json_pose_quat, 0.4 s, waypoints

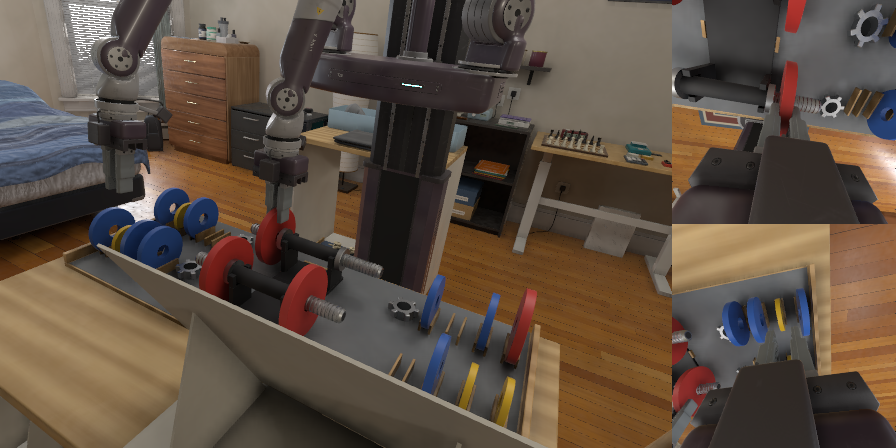R 531 -349 165, 12 0 -99, 0 -100 0, 20. L 382 -90 126, 6 0 -100, 0 -100 0, 14. Base. Camera 979 330 455, -81 -39 -43, -47 88 9
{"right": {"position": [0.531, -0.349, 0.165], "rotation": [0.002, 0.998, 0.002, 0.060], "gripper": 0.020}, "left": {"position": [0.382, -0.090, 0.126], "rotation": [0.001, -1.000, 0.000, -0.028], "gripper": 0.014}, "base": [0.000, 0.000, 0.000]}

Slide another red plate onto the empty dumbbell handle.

{"right": {"position": [0.531, -0.349, 0.166], "rotation": [0.003, 0.998, 0.002, 0.060]}, "left": {"position": [0.382, -0.081, 0.128], "gripper": 0.000}}
